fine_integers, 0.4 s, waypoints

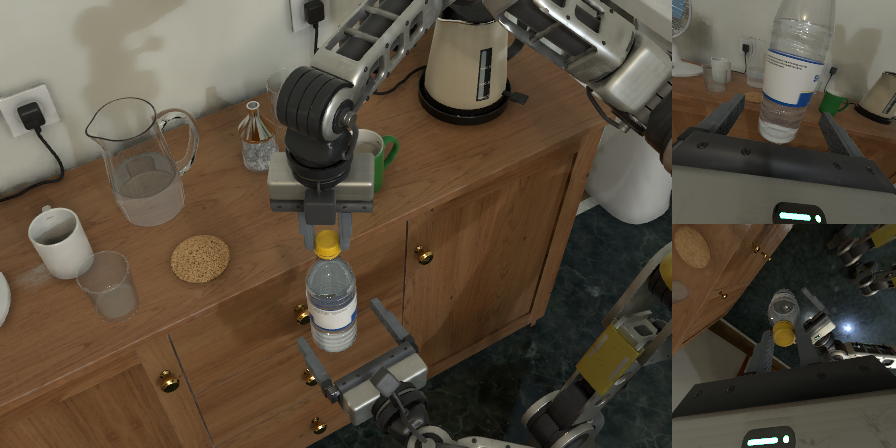R 501 -270 310, 0 0 -100, -84 54 0, 30. L 500 -249 137, 3 -100 0, -100 -3 0, 104. Camera 737 229 1008, -28 -57 -77, -87 49 -4
50063,-27001,31040,15106,-27496,-3,3021,49977,-24856,13704,12279,-11981,12306,10400

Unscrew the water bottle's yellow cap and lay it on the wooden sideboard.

49936,-24097,31245,15026,-27552,-30,2054,49994,-24742,13796,12271,-11987,12315,9206
